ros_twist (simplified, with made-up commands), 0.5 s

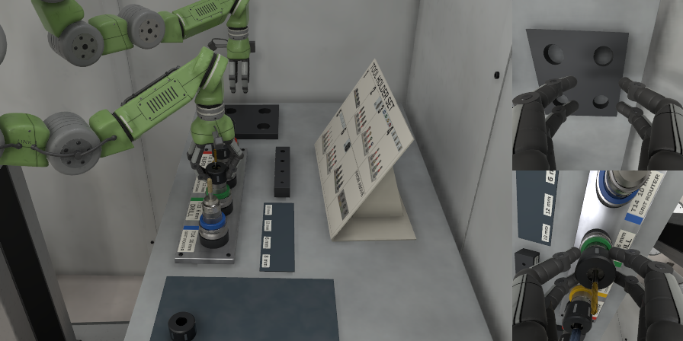R 434 26 126, 0 0 -100, -97 -25 0, 33, tips 20 -28 145, 18 22 145, -18 26 146, -18 -30 146. L 483 522 119, -1 0 -100, 5 100 0, 51, tips 18 34 147, 18 -34 147, -18 -34 147, -18 34 146. Base. Camera 532 -1003 812, 0 83 -55, 100 -1 -3

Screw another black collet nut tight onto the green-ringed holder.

right_twist: {linear: {x: 0.002, y: 0.000, z: -0.002}, angular: {x: -0.01, y: -0.01, z: 1.32}}
right_gripper: {position: 0.017}
right_thumb: {thumb_x: -0.002, thumb_y: 0.024, thumb_z: -0.003}
right_index: {index_x: 0.000, index_y: -0.024, index_z: -0.006}
right_middle: {middle_x: 0.000, middle_y: -0.030, middle_z: -0.008}
right_ring: {ring_x: 0.000, ring_y: 0.031, ring_z: -0.007}
left_twist: {linear: {x: 0.000, y: 0.000, z: 0.000}, angular: {x: 0.00, y: 0.00, z: 0.00}}
left_gripper: {position: 0.051}
left_thumb: {thumb_x: 0.000, thumb_y: 0.000, thumb_z: 0.000}
left_index: {index_x: 0.000, index_y: 0.000, index_z: 0.000}
left_middle: {middle_x: 0.000, middle_y: 0.000, middle_z: 0.000}
left_ring: {ring_x: 0.000, ring_y: 0.000, ring_z: 0.000}
cmd_vel: {linear: {x: 0.000, y: 0.000}, angular: {z: 0.000}}
